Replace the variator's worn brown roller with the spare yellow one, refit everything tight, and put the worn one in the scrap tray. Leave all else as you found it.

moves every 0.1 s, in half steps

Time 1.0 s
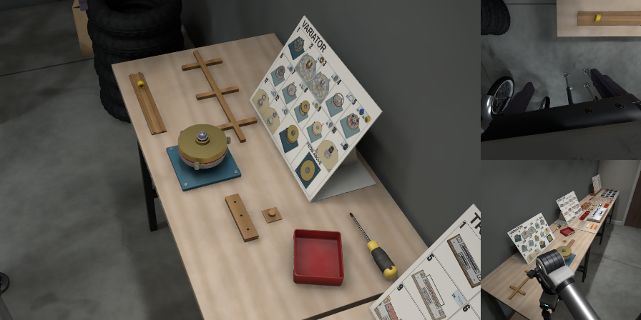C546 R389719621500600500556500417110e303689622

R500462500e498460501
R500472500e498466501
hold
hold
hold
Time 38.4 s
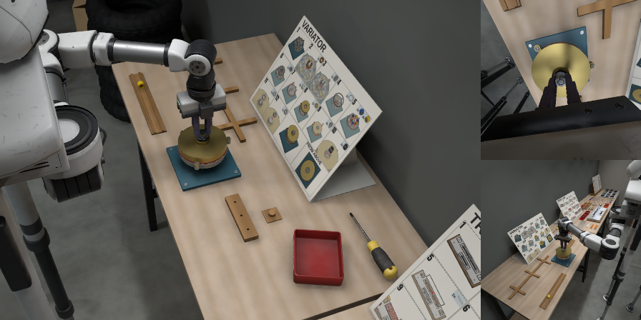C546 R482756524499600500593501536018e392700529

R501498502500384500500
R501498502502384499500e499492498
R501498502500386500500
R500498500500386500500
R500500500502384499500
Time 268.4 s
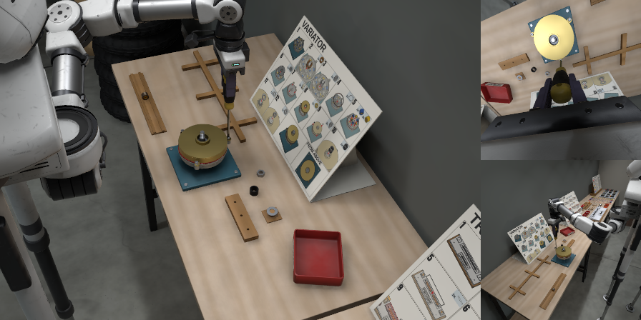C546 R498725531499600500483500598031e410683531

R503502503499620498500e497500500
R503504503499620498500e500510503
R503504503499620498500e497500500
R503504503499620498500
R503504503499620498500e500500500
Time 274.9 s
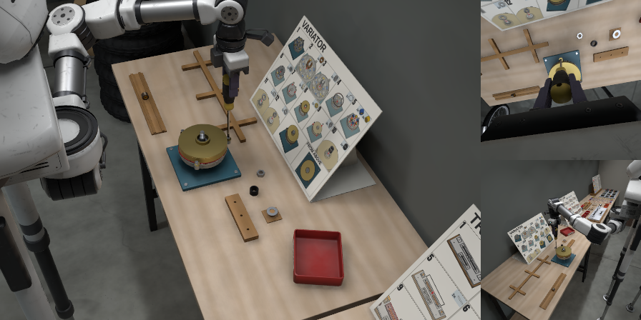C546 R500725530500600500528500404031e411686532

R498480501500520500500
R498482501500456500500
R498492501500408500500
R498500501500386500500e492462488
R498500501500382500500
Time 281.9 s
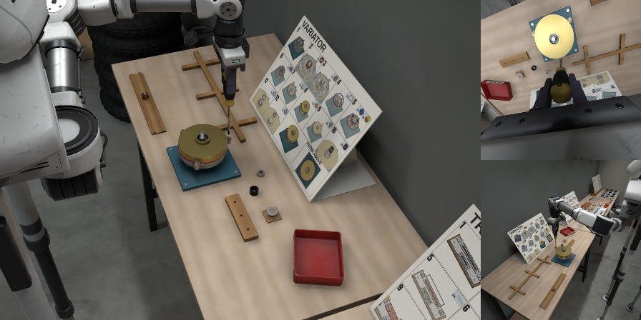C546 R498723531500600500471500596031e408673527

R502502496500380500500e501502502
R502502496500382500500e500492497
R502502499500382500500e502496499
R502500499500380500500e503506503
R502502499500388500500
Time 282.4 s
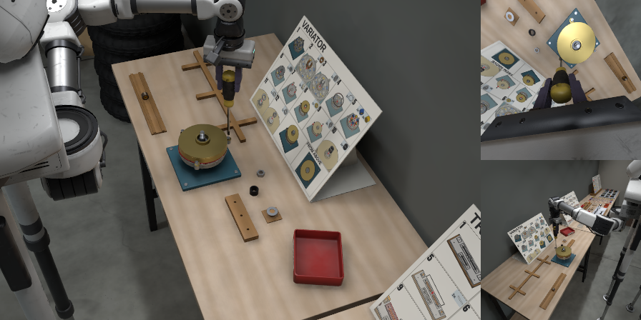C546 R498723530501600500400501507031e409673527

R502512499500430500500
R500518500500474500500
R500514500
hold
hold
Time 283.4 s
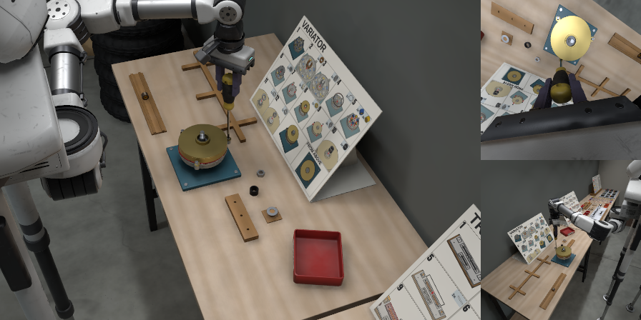C546 R498725530500600499419501559031e409680530

R498504504502620499500
R501504504502620499500e498506501
R501506504502622499500
R501506504502622499500e500512503
R501506504502620499500e499496498
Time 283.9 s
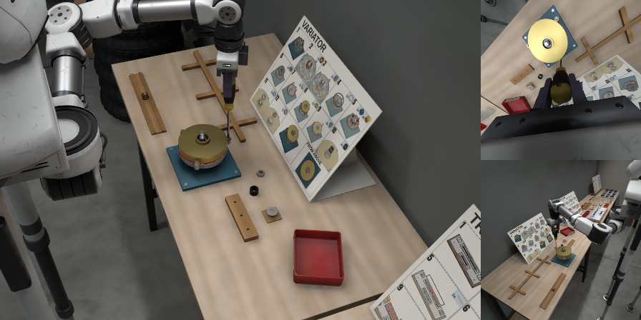C546 R498725531500600499515501599031e410684531

R503506503500620500500
R503506503502622499500e500500500
R503506503500622500500e499496498
R503506503500620500500
R503504500500620500500e500500500
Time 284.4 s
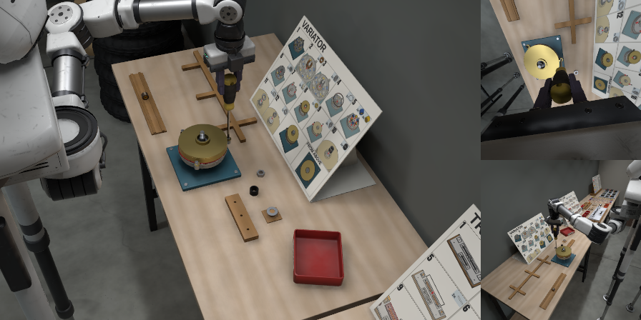C546 R499726531499600500594501533031e410684531

R503504500500622500500e500500500
R503504500500622500500e503510503
R503504500500622500500e500500500
R503504500500620500500
R502504499500620500500e504516505
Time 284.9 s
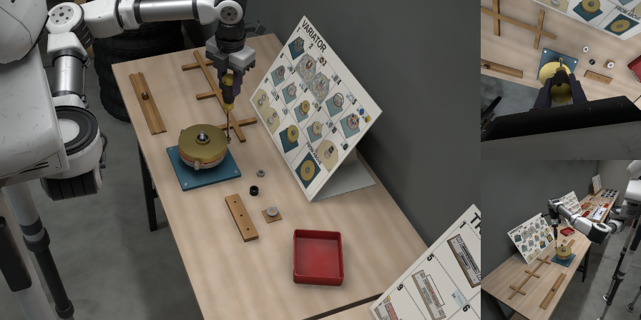C546 R499726531500600500573500431031e410684531

R502504499500622500500
R502504499500614500500
R502492499500572500500
R501482502500520500500
R500482503500458500500
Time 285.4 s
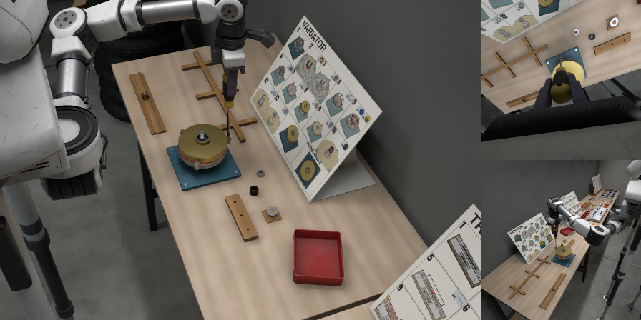C546 R500723531500600500522500403031e412688532

R498492501500410500500
R498500501500386500500
R498500501500382500500
R497500500500382500500e490462488
R497498500500382500500
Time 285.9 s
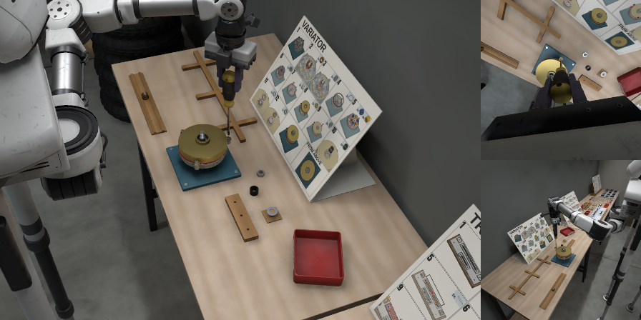C546 R499723531499600500595501469031e410680530

R496500501500380500500e492476491
R497500500500380500500
R499500498499382498500
R497498497500382500500e495480491
R496498498500382500500e496492495
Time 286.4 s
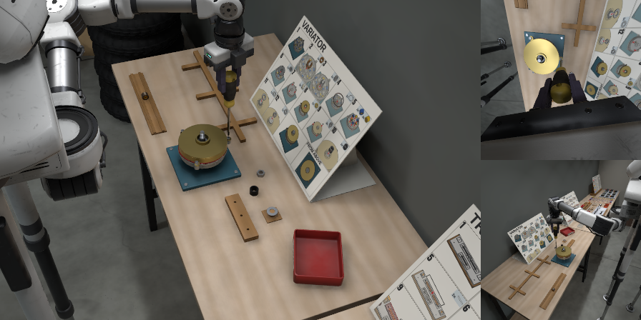C546 R498723531500600500571500570031e409673527

R496498498500380500500e497502500
R499500498500380500500e497500500
R500500497500382500500e500504503
R502498499500382500500e500500500
R502498499500382500500e501504502
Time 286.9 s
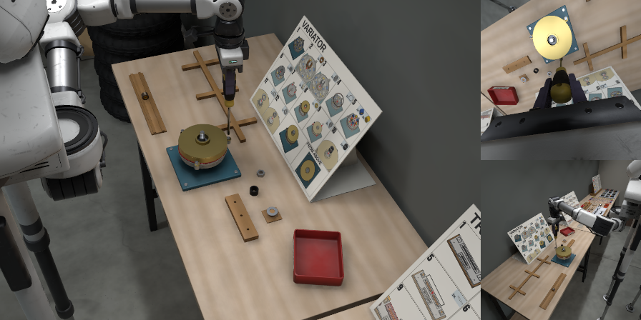C546 R498723530500600499471501596031e408673527

R502500499500380500500e500500500
R502502499500380500500e500492497
R502502499500382500500e502496499
R502502499500382500500e503506503
R503502500500380500500e503498500
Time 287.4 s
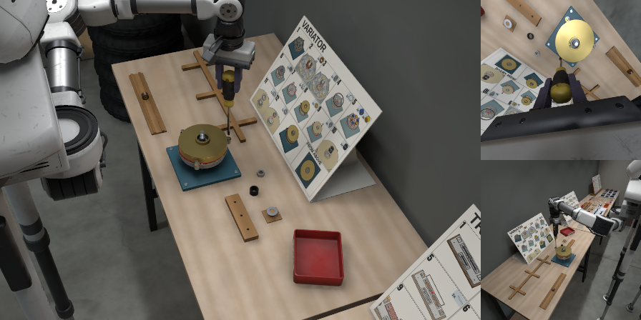C546 R498723530501600500404501529031e408673527

R503504500500388500500e504504502
R502510499500430500500
R502518499500474500500e502514506
hold
R501506502
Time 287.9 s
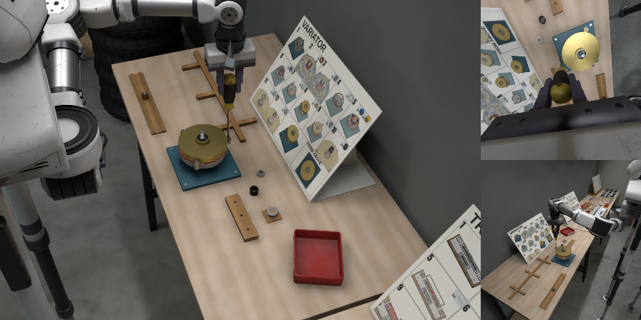C546 R499726530500600500403500476031e409675528

hold
hold
R498504501500546500500
R498504501500590500500
R497504503502610499500
R498504501502612499500
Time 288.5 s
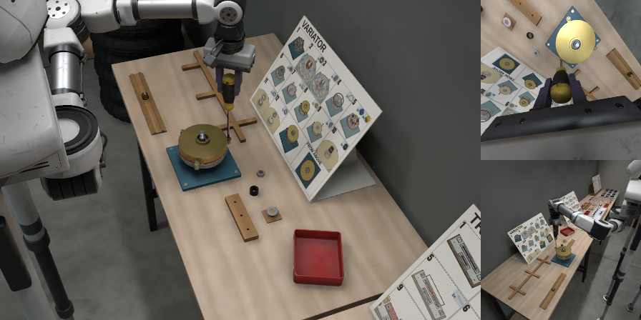C546 R498726530500600499403500526031e409679529

R498504501502612499500
R500504503502612499500
R498504504500612500500e498506501
R500504506500612500500
R501504504502612499500e496498498
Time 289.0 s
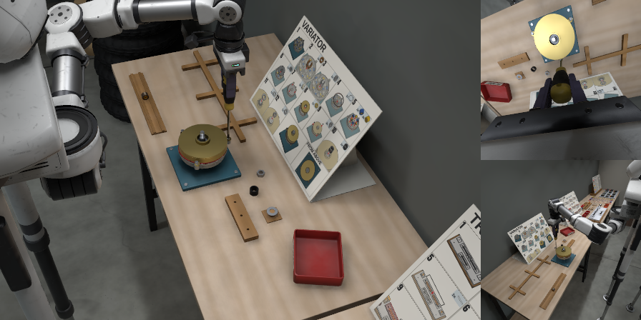C546 R498726531500600499481501598031e410684531

R501504504502612499500e495492497
R501504504502612499500
R501504504502612499500e498504501
R501504502502612499500e496496498
R501504502502612499500
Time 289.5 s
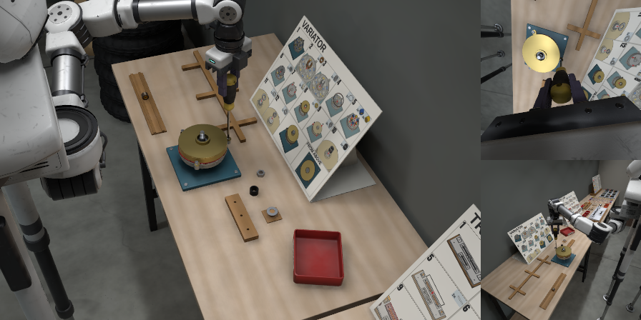C546 R498726531500600500572500569031e410683531

R503504500500612500500e500500500
R503504500500614500500e502494499
R503504500500614500500
R503504500500608500500e500500500
R501504502500570500500e496486495
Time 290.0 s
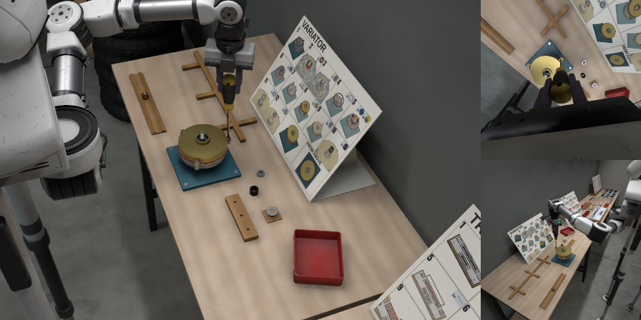C546 R499726531499600500599501488031e410683531

R500504500500530500500
hold
hold
R500490500
R500474500500498500500
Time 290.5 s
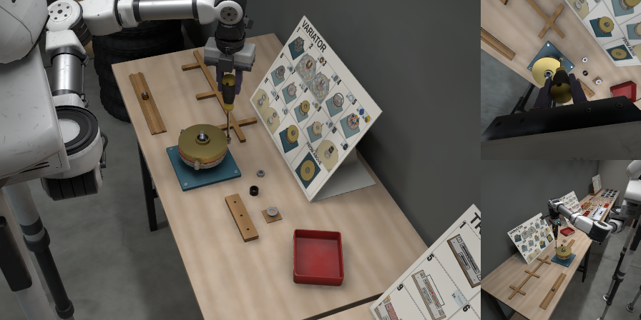C546 R499726531499600500597501478031e410682530

R500464500500458500500
R497458500500414500500
R493478501500390500500
R487488503500386500500
R476492503500384500500e474482488
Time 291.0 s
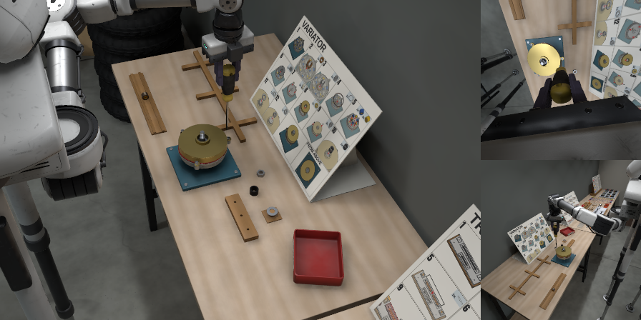C546 R497718532499600500582501557031e408672527

R466496503499384498500e464488486
R457500505499384498500e455500488
R450498506500384500500e453498485
R446498505501386502500e450508488
R443500507500386500500e447502482
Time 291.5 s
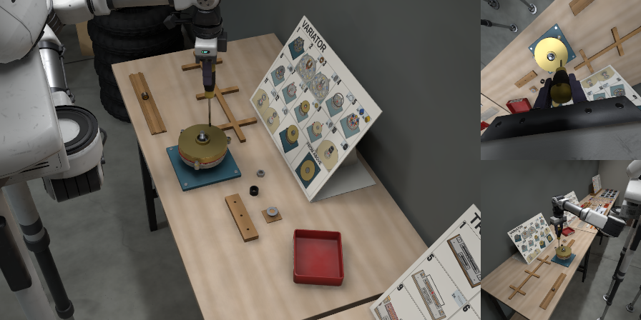C546 R486718533500600500501500600031e397671523

R444500506500384500500e446498478
R447498506498384501500e452498478
R454500505498386501500e460502482
R460500506500386500500e464502483
R467500505500384500500e471502485
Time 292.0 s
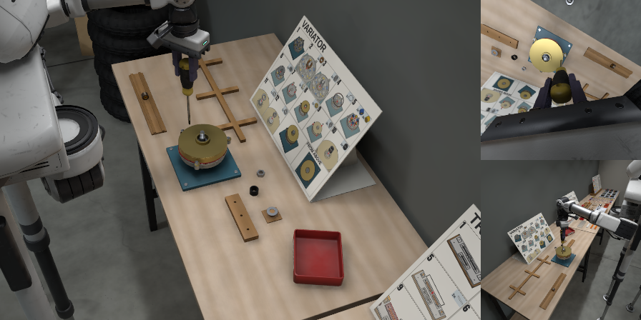C546 R473718534501600500414501550031e385672518

R474502504500384500500e480502489
R486508502498384501500e488498492
R493510501498386501500e493498495
R498512501501386502500e497508503
R501512502501384502500e501502502
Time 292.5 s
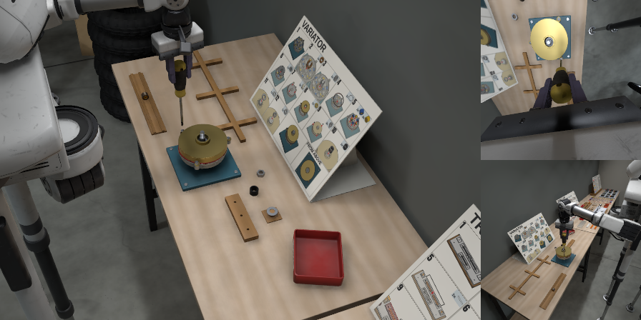C546 R469721534500600500420500440031e381672516

R504512502500384500500e503504503
R503512503500392500500e500500500
R501514502500432500500
R500516500500474500500
R500514500
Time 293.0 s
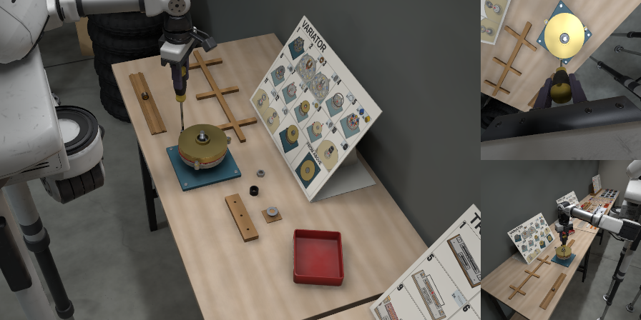C546 R470724535500600500470500405031e381672516

R498510501
hold
R500504500
hold
hold
R499504498500548500500
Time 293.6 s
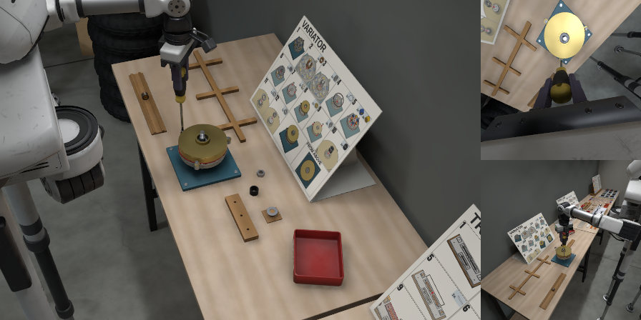C546 R469725535500600500467500406031e381672516

R499504498500596500500
R497504500500618500500e500554521
R497504500500620500500
R497504500500620500500e498524507
R497504500500620500500e496510501
